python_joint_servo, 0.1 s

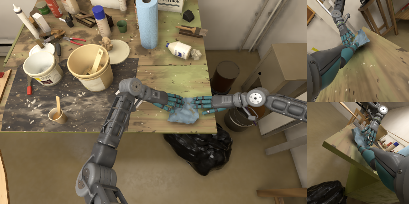R joints 74 33 -100 81 117 -30 -59, 566 -20 767, 13 17 -98, 12 97 19, 30, tips 55 104 75, 26 143 97, 5 154 101, -18 145 97. L joints 39 38 -35 78 88 -79 -76, 573 227 794, 10 -8 -99, 1 100 -8, 29, tips 56 -104 74, 27 -144 97, 4 -153 102, -18 -145 97. Torso joints 358. Base. Camera 193 232 1587, 46 4 -89, 1 -100 -4
right.servo_j([1.294, 0.570, -1.750, 1.422, 2.045, -0.522, -1.032])
right.gripper.move(0.030)
right.move_thumb(0.055, 0.104, 0.075)
right.move_index(0.026, 0.143, 0.097)
right.move_middle(0.005, 0.154, 0.101)
right.move_ring(-0.018, 0.145, 0.097)
left.servo_j([0.686, 0.671, -0.618, 1.361, 1.542, -1.374, -1.321])
left.gripper.move(0.029)
left.move_thumb(0.056, -0.104, 0.074)
left.move_index(0.027, -0.144, 0.097)
left.move_middle(0.004, -0.153, 0.102)
left.move_ring(-0.018, -0.145, 0.097)
torso.move(0.358)
base.move(0.000, 0.000, 0.000)

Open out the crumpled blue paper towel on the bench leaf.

right.servo_j([1.341, 0.531, -1.836, 1.408, 1.981, -0.536, -0.931])
right.gripper.move(0.015)
right.move_index(0.024, 0.129, 0.109)
right.move_middle(0.008, 0.133, 0.119)
right.move_ring(-0.018, 0.145, 0.098)
left.servo_j([0.661, 0.673, -0.615, 1.340, 1.544, -1.357, -1.360])
torso.move(0.357)
